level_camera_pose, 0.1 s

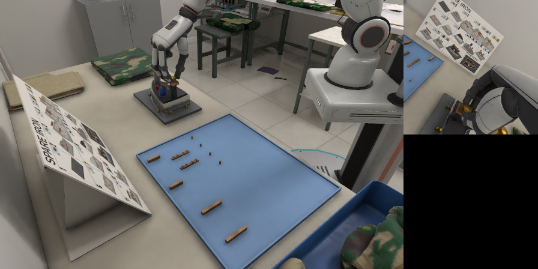R -111 403 859, -4 100 -3, -83 -5 -56, 13, tips 20 48 176, 33 83 177, 9 82 177, -14 61 79, -31 59 72. Base. Camera 551, -1 61 79, 100 2 0
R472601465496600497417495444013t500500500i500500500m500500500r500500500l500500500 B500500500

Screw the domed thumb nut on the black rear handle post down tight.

R472601465496600498417495445001t504527490i498487495m499488494r499501500l501500500
